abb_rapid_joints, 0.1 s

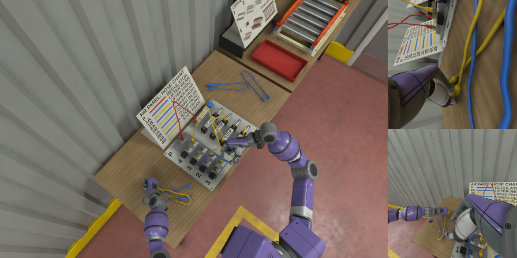R joints 100 59 -33 95 109 -83 32, 500 -202 1192, -23 64 -73, 94 34 0, 13, tips 15 27 124, 15 67 125, 7 43 74, -10 40 66. L joints 103 23 -100 57 31 -26 8, 756 150 834, 58 43 -69, -59 81 0, 0, tips 15 -37 125, 16 -56 126, 6 -44 74, -10 -40 66. Torso joints 409. Base. Camera 265 149 2370, 34 -26 -90, -63 -77 -2
T_ROB_R: MoveAbsJ [99.5,59.0,-33.4,95.2,108.9,-82.7,32.3], vmax, fine, tool0;
T_ROB_R: g_MoveTo 13.3;
T_ROB_R: Set_thumb [15.0,26.9,124.2];
T_ROB_R: Set_index [15.2,66.9,125.3];
T_ROB_R: Set_middle [6.7,43.4,74.2];
T_ROB_R: Set_ring [-9.8,39.9,65.7];
T_ROB_L: MoveAbsJ [102.5,23.4,-100.4,57.2,30.8,-25.6,7.6], vmax, fine, tool0;
T_ROB_L: g_MoveTo 0.0;
T_ROB_L: Set_thumb [15.2,-37.3,125.2];
T_ROB_L: Set_index [16.1,-56.3,126.4];
T_ROB_L: Set_middle [6.2,-43.8,74.2];
T_ROB_L: Set_ring [-10.0,-40.4,66.0];
Set_torso [409.1];
Set_base [0.0,0.0,0.0];

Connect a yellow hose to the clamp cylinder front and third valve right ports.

T_ROB_R: g_MoveTo 13.5;
T_ROB_R: Set_thumb [15.2,26.5,124.4];
T_ROB_R: Set_index [15.1,67.3,125.3];
T_ROB_R: Set_middle [6.6,43.7,73.5];
T_ROB_R: Set_ring [-9.7,40.5,65.4];
T_ROB_L: MoveAbsJ [102.5,23.4,-100.4,57.1,30.8,-25.6,7.6], vmax, fine, tool0;
T_ROB_L: g_MoveTo 0.5;
T_ROB_L: Set_thumb [15.2,-46.3,122.2];
T_ROB_L: Set_index [17.1,-47.3,123.4];
T_ROB_L: Set_middle [6.2,-43.8,72.2];
T_ROB_L: Set_ring [-10.0,-40.4,64.0];
Set_base [0.1,-0.1,0.0];
